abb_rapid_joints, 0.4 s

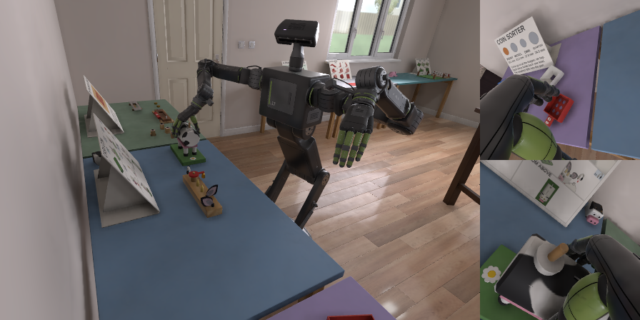R joints 100 70 -112 128 -132 67 -98, 445 -281 121, 1 3 -100, 98 -21 1, 96, tips 15 -13 123, 21 105 124, 4 106 125, -13 107 121, -28 104 102. L joints 72 87 -41 100 72 -84 30, 443 519 331, 8 3 -100, -94 -34 -9, 96, tips 15 12 123, 21 -106 124, 4 -106 125, -13 -107 122, -28 -104 102. Torso joints 454. Base. Camera 1120 835 650, -61 -65 -46, -75 66 6
T_ROB_R: MoveAbsJ [100.4,70.0,-112.1,127.7,-132.3,66.6,-98.2], vmax, fine, tool0;
T_ROB_R: g_MoveTo 96.0;
T_ROB_R: Set_thumb [15.0,-12.7,122.8];
T_ROB_R: Set_index [21.0,105.4,124.0];
T_ROB_R: Set_middle [3.8,105.9,125.4];
T_ROB_R: Set_ring [-12.7,107.0,121.5];
T_ROB_R: Set_little [-27.6,104.0,102.4];
T_ROB_L: MoveAbsJ [71.7,86.7,-40.8,100.4,72.5,-84.4,29.6], vmax, fine, tool0;
T_ROB_L: g_MoveTo 96.0;
T_ROB_L: Set_thumb [15.0,12.0,123.1];
T_ROB_L: Set_index [21.1,-105.6,124.2];
T_ROB_L: Set_middle [4.0,-106.2,125.3];
T_ROB_L: Set_ring [-12.6,-106.9,121.5];
T_ROB_L: Set_little [-28.1,-104.4,102.2];
Set_torso [454.2];
Set_base [0.0,0.0,0.0];

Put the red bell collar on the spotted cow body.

T_ROB_R: MoveAbsJ [101.4,70.2,-111.4,128.0,-130.8,67.5,-99.1], vmax, fine, tool0;
T_ROB_R: Set_thumb [15.0,-11.6,122.7];
T_ROB_R: Set_index [21.1,105.6,123.9];
T_ROB_R: Set_middle [3.8,106.0,125.4];
T_ROB_R: Set_ring [-12.7,106.9,121.5];
T_ROB_R: Set_little [-27.6,104.7,102.3];
Set_base [0.1,-0.1,0.0];
